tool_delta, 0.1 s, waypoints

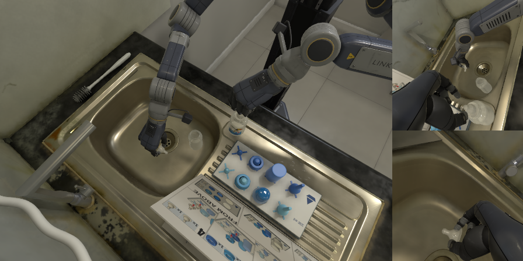R -156 731 257, 5 100 -3, -53 0 -85, 9, tips 15 30 124, 15 63 125, 7 45 64, -10 41 57, -22 41 52. L 113 524 310, 0 100 0, 97 0 23, 15, tips 15 -26 124, 15 -69 125, 6 -43 74, -10 -40 66, -21 -39 59. Base. Camera 835, -3 91 41, 100 4 0

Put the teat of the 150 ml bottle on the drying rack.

R515491457502522499491t501507499i501494498m500500500r500499501l500500500 L495494481500500500501t500500500i500501500m500500500r500500500l500501500 B500500500
